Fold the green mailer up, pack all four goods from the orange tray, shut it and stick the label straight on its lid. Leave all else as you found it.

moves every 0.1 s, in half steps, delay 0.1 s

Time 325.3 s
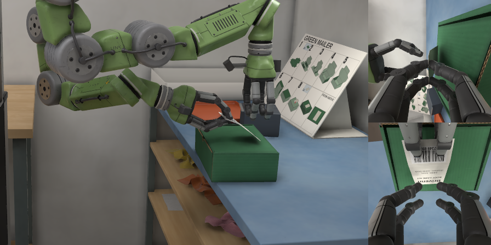C516 R553600622505600500486500599026t518479647i518521647m482520647r482479647e483555587 L532604620595529513471596496000t519503646i518494646m482495646r482505645e420600667

hold
hold
L502508499
R497502499 L504516499
R493516498e497518499 L498522501e501500497
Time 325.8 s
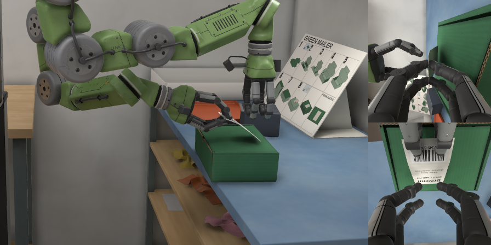C516 R553600623505600500486500599026t518479647i518521647m482520647r482479647e483555587 L533605620595529513471596496000t519503646i518494646m482495646r482505645e421600667

R487532498e492528496 L491526499501500502500t500472480i500541467r500461469e497506503
R483540499e488530495 L487526498e499504503
R483538499 L487524498501500502500
R487542498 L491514499
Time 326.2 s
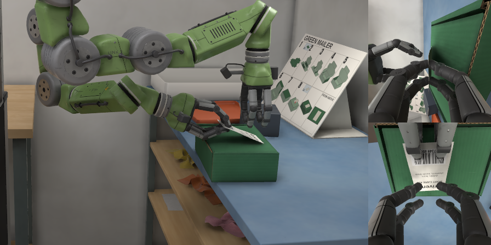C516 R551607622505600500486500599026t518479647i518521647m482520647r482479647e481560587 L531610620594530513470595496000t519503646i518494646m482495646r482505645e420600668

R491544499
R496534499
R497522499
R497516499
